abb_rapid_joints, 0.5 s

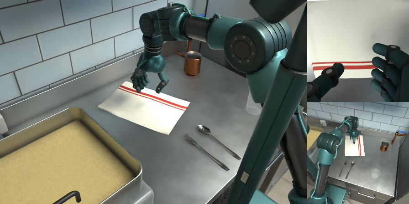R joints -85 36 74 -2 69 -24, 75 650 104, -1 2 -100, -35 94 2, 43, tips 0 -32 144, 35 30 146, 12 30 147, -12 30 147, -35 30 147. Camera -486 67 697, 54 55 -64, 73 -68 4
MoveAbsJ [-84.7,35.5,74.0,-1.6,69.3,-24.1], vmax, fine, tool0;
g_MoveTo 43.4;
Set_thumb [0.0,-31.7,144.4];
Set_index [34.5,29.7,146.1];
Set_middle [11.5,29.9,146.7];
Set_ring [-11.5,29.9,146.8];
Set_little [-34.5,29.9,146.8];

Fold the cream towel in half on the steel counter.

MoveAbsJ [-85.6,39.2,73.2,-1.3,66.5,-23.5], vmax, fine, tool0;
g_MoveTo 43.9;
Set_thumb [0.0,-32.2,144.5];
Set_index [34.5,29.9,146.1];
Set_middle [11.5,30.2,146.8];
Set_ring [-11.5,30.2,146.8];
Set_little [-34.5,30.2,146.8];
